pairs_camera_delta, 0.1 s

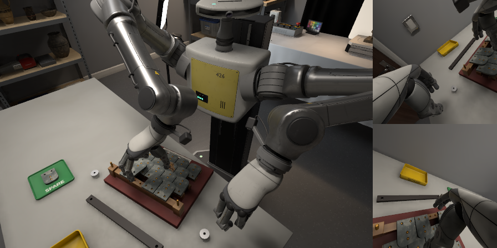R -108 136 608, 6 77 63, -97 20 -15, 88, tips 10 -2 134, 25 100 136, 7 104 135, -11 44 71. L 109 199 477, 3 77 64, 79 -42 45, 35, tips 14 -25 134, 25 -76 135, 7 -77 135, -11 -43 71. Base. Camera 589, -4 -77 -64

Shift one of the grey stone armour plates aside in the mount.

R: position x=-6 y=-6 z=+1 rotation rx=+1.3 ry=+13.8 rz=+11.4 grip=-9 thumb thumb_x=+1 thumb_y=+5 thumb_z=+0 index index_x=+0 index_y=-4 index_z=+0 middle middle_x=+0 middle_y=-5 middle_z=+0 ring ring_x=+0 ring_y=+0 ring_z=-1 | L: position x=+0 y=+0 z=+0 rotation rx=+0.0 ry=+0.0 rz=+0.0 grip=+1 thumb thumb_x=+0 thumb_y=+0 thumb_z=-1 index index_x=+0 index_y=+0 index_z=+0 middle middle_x=+0 middle_y=+0 middle_z=-1 ring ring_x=+0 ring_y=+0 ring_z=+0 | base forward=+0 left=+0 turn_left=+0.0
